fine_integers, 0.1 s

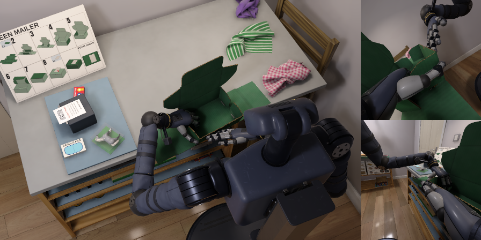R 266 -5 842, -29 50 -81, 68 71 19, 30, tips 55 104 74, 27 144 97, 5 153 102, -17 141 103, -39 122 86. L 443 98 807, -1 -29 -96, -9 95 -29, 14, tips 103 -51 75, 21 -79 125, 6 -82 125, -13 -81 121, -33 -82 110. Base. Camera -342 435 2307, 48 -18 -86, -35 -94 0
26620,-509,84230,-8983,-24530,-5338,2953,5526,10375,7411,2666,14359,9653,473,15298,10234,-1737,14061,10278,-3940,12231,8553,44285,9793,80704,1299,-30838,4581,1405,10341,-5135,7465,2099,-7914,12526,568,-8166,12479,-1283,-8086,12125,-3284,-8204,10981,0,0,0

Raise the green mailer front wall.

27141,-3650,83803,-7671,-25089,-4958,3010,5572,10405,7420,2709,14352,9644,433,15339,10188,-1737,14461,9778,-3950,12241,8540,44262,10005,79166,1434,-30560,4037,8,10241,-5435,7365,2024,-7902,12526,268,-7366,12779,-1279,-8094,12124,-3276,-8189,10983,-4,-1,3
